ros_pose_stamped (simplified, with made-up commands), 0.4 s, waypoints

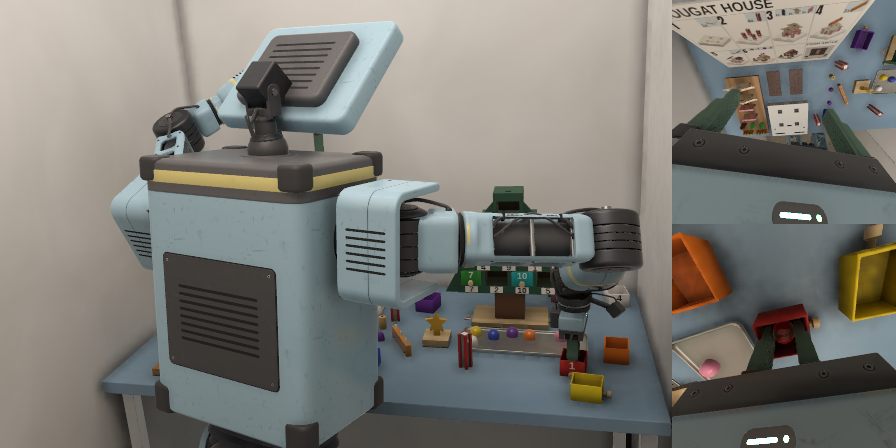R 442 -396 23, 0 0 -100, -98 -18 0, 26. L 480 296 415, 0 0 -100, 0 -100 0, 110. Base. Camera -937 -794 765, 78 55 -28, 55 -83 -8
right_pose: {position: {x: 0.4417, y: -0.3957, z: 0.0228}, orientation: {x: -0.769, y: 0.639, z: 0.001, w: 0.001}}
right_gripper: {position: 0.0262}
left_pose: {position: {x: 0.4797, y: 0.2964, z: 0.4152}, orientation: {x: 1.000, y: 0.001, z: 0.000, w: 0.000}}
left_gripper: {position: 0.1100}
base: {forward: 0.0000, left: 0.0000, turn_left: 0.000}

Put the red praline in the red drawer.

right_pose: {position: {x: 0.4417, y: -0.3960, z: 0.0227}, orientation: {x: -0.769, y: 0.639, z: 0.001, w: 0.001}}
right_gripper: {position: 0.0302}
left_pose: {position: {x: 0.4799, y: 0.2965, z: 0.4148}, orientation: {x: 1.000, y: 0.001, z: 0.000, w: 0.000}}
base: {forward: 0.0002, left: 0.0000, turn_left: 0.000}
